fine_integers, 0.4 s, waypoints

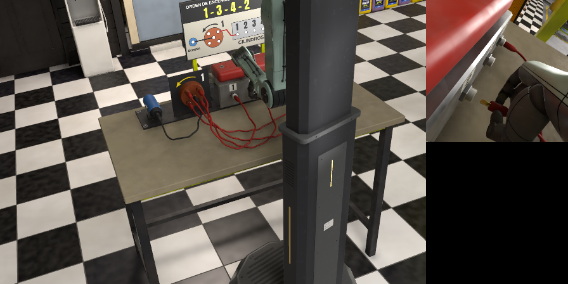R 435 -198 52, 17 9 -98, -27 -95 -14, 3, tips 21 39 128, 24 70 131, 8 54 76, -14 52 68. Base. Camera -1036 964 1074, 71 -43 -55, -57 -82 -9
43521,-19799,5176,-29810,4357,-2415,347,2145,3946,12828,2418,7035,13050,791,5371,7599,-1366,5208,6752,0,0,0

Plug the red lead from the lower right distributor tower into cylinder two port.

44090,-20069,5090,-29811,4361,-2411,0,2448,4746,12428,2528,6249,12680,790,5373,7590,-1365,5216,6754,2,0,-2
